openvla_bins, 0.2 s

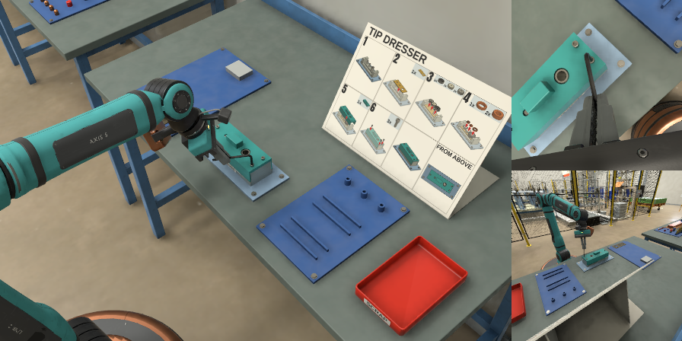R -75 -31 1303, 48 53 70, 11 76 -64, 4. Camera 1018, -7 -69 -72

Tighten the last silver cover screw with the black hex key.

128 125 132 129 140 140 0
